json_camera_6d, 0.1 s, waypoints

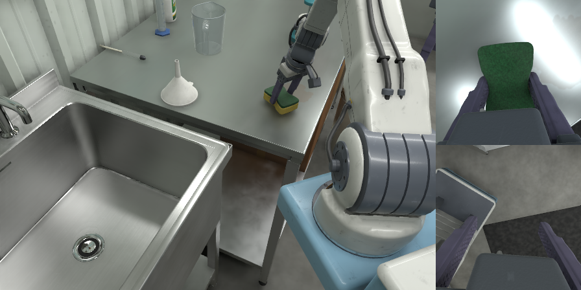R 486 -213 797, -1 70 72, 68 -51 52, 80. L 189 -144 1032, -14 51 85, 86 -35 36, 49. Camera 1571, 2 -70 -72
{"right": {"position": [0.486, -0.213, 0.797], "rotation": [-0.729, -0.498, 0.470, 0.685, -0.515, 0.516], "gripper": 0.080}, "left": {"position": [0.189, -0.144, 1.032], "rotation": [-0.484, -0.783, 0.391, 0.863, -0.354, 0.360], "gripper": 0.049}}

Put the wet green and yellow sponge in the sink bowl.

{"right": {"position": [0.486, -0.213, 0.797], "rotation": [-0.723, -0.502, 0.475, 0.691, -0.510, 0.512], "gripper": 0.080}, "left": {"position": [0.124, -0.148, 0.968], "rotation": [-0.502, -0.777, 0.381, 0.852, -0.367, 0.374], "gripper": 0.048}}
